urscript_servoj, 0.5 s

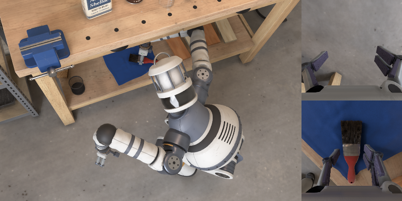R joints 132 71 74 97 84 66 14, 501 -394 41, 7 1 -100, 24 -97 1, 66. L joints 161 3 0 111 -23 -3 20, 448 230 -20, 0 0 -100, 0 100 0, 120. Torso joints 6. Camera 210 491 1664, 7 -37 -93, -92 -39 8
servoj([2.3053, 1.2362, 1.2956, 1.6941, 1.4645, 1.1494, 0.2443]) # right
rq_move(115) # right
servoj([2.8143, 0.0456, 0.0010, 1.9379, -0.3984, -0.0493, 0.3564]) # left
rq_move(0) # left
set_torso([0.006])

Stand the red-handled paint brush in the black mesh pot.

servoj([2.2804, 1.2230, 1.2823, 1.6770, 1.4530, 1.1120, 0.2476]) # right
rq_move(200) # right
